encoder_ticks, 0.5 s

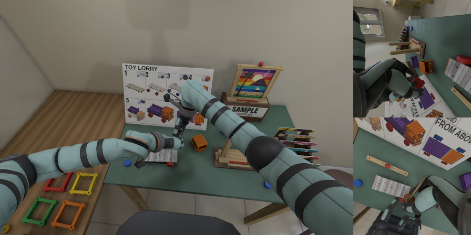R joints 57 3 -39 54 95 -120 110, 438 51 135, -73 35 -59, 56 -21 -80, 15, tips 13 20 104, 12 58 105, 5 38 54. L joints 34 43 -60 117 34 -50 -9, 420 51 141, 68 0 -73, 1 100 1, 25, tips 13 -13 105, 13 -65 105, 5 -36 62. Torso joints 359. Base. Head 6 49. Camera 86 9 686, 63 6 -77, 10 -100 0
2701,2080,1604,2658,3133,681,3302,15,13,20,104,12,58,105,5,38,54,2435,2538,1361,3383,2432,1475,1941,25,13,-13,105,13,-65,105,5,-36,62,359,0,0,2048,2112,2601

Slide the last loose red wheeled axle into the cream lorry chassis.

2701,2080,1604,2658,3134,680,3303,0,13,27,103,13,52,104,5,38,54,2440,2532,1356,3355,2432,1499,1928,25,13,-15,105,13,-64,105,5,-36,62,359,0,0,2048,2114,2602
